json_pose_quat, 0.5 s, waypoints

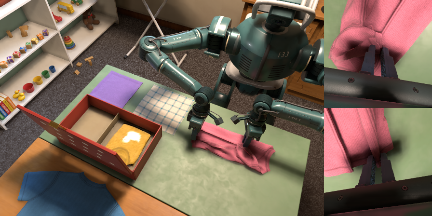R 433 -169 29, 27 0 -96, 96 -1 27, 13. L 384 40 33, 22 0 -98, -95 -24 -21, 13. Base. Camera 993 -67 946, -56 -25 -79, -40 92 -1
{"right": {"position": [0.433, -0.169, 0.029], "rotation": [0.099, 0.706, 0.695, 0.097], "gripper": 0.013}, "left": {"position": [0.384, 0.040, 0.033], "rotation": [0.066, -0.784, 0.611, -0.088], "gripper": 0.013}, "base": [0.000, 0.000, 0.000]}

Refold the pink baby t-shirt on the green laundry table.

{"right": {"position": [0.425, -0.168, 0.029], "rotation": [0.055, 0.710, 0.700, 0.052], "gripper": 0.029}, "left": {"position": [0.376, 0.037, 0.033], "rotation": [0.040, -0.787, 0.613, -0.053], "gripper": 0.029}}
